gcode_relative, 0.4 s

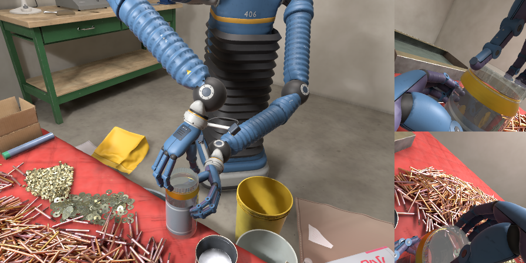R 848 -400 204, -2 1 -100, 51 -86 -2, 83, tips 13 -11 142, 24 86 142, 5 88 142, -11 82 137. L 842 -393 111, 44 -86 -25, -90 -43 -9, 86, tips 15 9 144, 23 -93 142, 6 -92 143, -10 -90 138. Camera 1404 -470 692, -84 16 -52, 16 99 4

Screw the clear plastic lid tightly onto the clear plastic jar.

T1 G91 G1 X-0.5 Y0.9 Z0.2 A0.1 B-0.1 C-16.5 S68.6
T1 M100 (thumb) 1.5 0.7 0.0
T2 G91 G1 X0.5 Y1.2 Z-0.2 A0.0 B0.0 C0.1 S78.9
T2 M100 (thumb) -0.5 1.8 0.0
T2 M100 (middle) 0.4 -1.0 -0.2
T2 M100 (ring) -0.5 -0.5 0.5
